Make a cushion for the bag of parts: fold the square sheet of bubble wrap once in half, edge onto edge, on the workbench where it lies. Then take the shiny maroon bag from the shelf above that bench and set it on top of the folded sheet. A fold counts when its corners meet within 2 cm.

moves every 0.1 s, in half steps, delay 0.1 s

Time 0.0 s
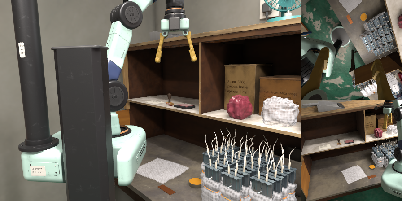C508 R520499446500600500599500485100e484467422

hold
R500504500
R500514500e500514500
R500530500e502532502
R500544500e500544500
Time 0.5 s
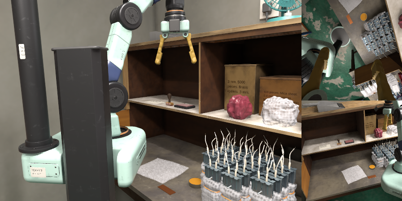C508 R520501446500600500599500485100e484468422

R500554500e495544497
R500556500e493542495
R500548500e496542499
R500542500e500542500
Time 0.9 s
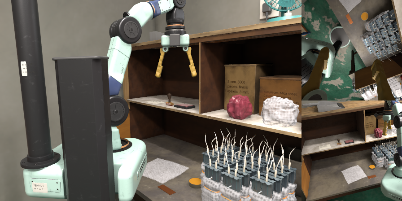C508 R520512446500600500599500485100e483477422

R500540500e502542502
R500542500e500542500
R500542500e500542500
R500542500e500542500
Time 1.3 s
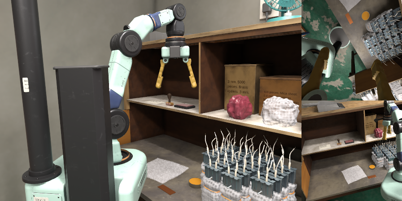C508 R520521446500600500599500485100e483486422

R500540500e502544502
R500534500e505546503
R500522500e507540505
hold
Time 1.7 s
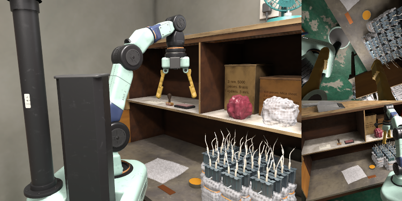C508 R520529446500600500599500485100e484495422

hold
hold
hold
R507532529501508504488
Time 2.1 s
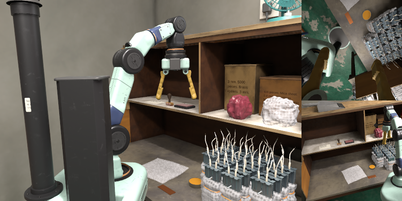C508 R520529446500600500599500485100e484497422

R513564559499514506475
R514580573500518508500
R512580573501518506466
R509580570503520504500
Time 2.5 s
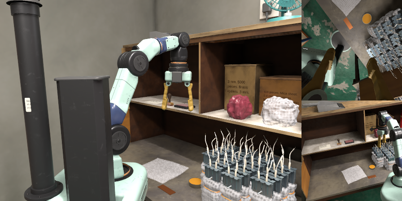C508 R523542457495600499597504475068e487499427

R509582568504520501488
R507582568506520499500
R507584570506520499487
R505584568506522499500
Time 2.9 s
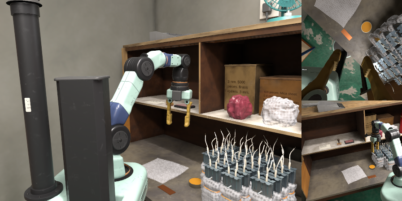C508 R524559471494600502592506462047e491503434

R504584566508522499492
R502584565509522496500
R502586565509520496500
R502588563509520496500
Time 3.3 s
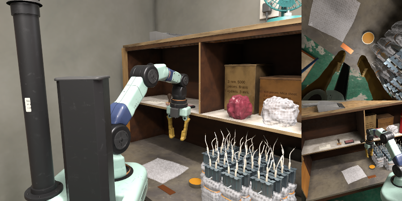C508 R525577485496600506585507448031e495509442

R504588562511522494500
R505590560513524493500
R504584556513522493500
R503554536
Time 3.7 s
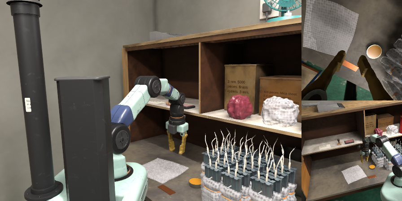C508 R526596497500599513576508436031e497518450

R503518514506504497500
R500500502
hold
hold
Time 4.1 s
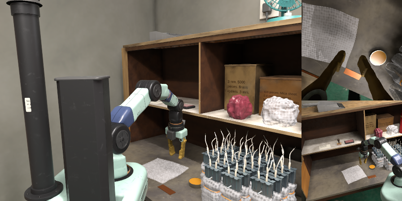C508 R526600500503599516574509433031e498522453

R499544506
R498584511
R496598513
R496586509
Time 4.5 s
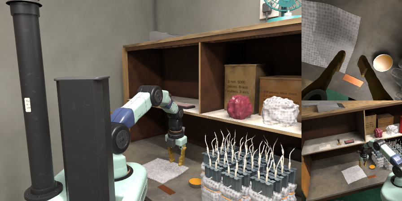C508 R526611502502599516574509433031e499527455

R497566505502502500500
R500544502
R500524500
hold
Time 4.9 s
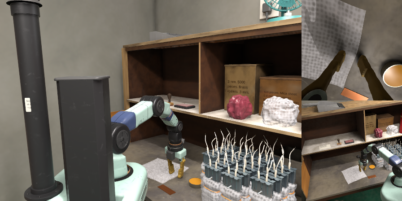C508 R525623503503599516574509433031e500536458

hold
R500504500500500500469
hold
hold
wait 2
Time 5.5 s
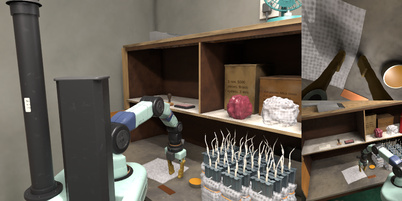C508 R525623503503599516574509433030e500536458

hold
R498496502
R488480512
R474464525
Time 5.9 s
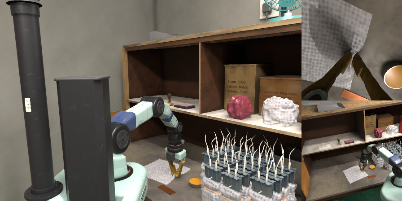C508 R525624503503599516574509433003e500537458

R460466536
R453476543
R448488546503500506500
R446494549508500509500
